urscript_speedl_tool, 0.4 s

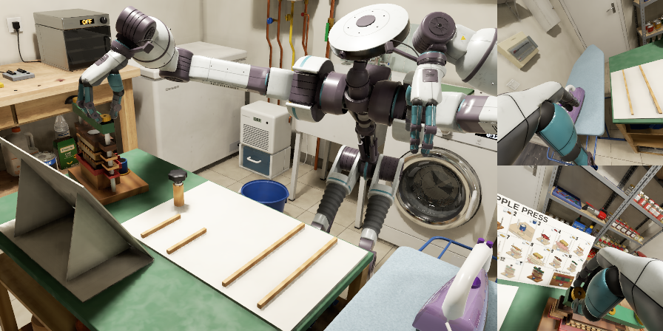R -384 418 1154, 1 100 0, -87 1 -49, 21, tips 21 37 153, 34 78 155, 9 78 153. L 412 397 997, 0 100 0, 18 0 98, 119, tips 21 14 152, 30 -130 154, 6 -130 154. Camera 684, 1 44 90, 100 -3 0

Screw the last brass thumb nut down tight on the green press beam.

speedl(in_tool([0.000, -0.001, -0.003, 0.00, 0.02, 1.10]), a=5) # right
rq_move(213) # right
set_thumb([-0.005, -0.031, 0.008]) # right
set_index([0.003, 0.019, 0.005]) # right
set_middle([0.003, 0.010, 0.004]) # right
speedl(in_tool([0.001, 0.000, 0.000, 0.00, 0.00, 0.00]), a=5) # left
rq_move(0) # left
set_thumb([0.000, 0.000, 0.000]) # left
set_index([0.000, 0.000, 0.000]) # left
set_middle([0.000, 0.000, 0.000]) # left
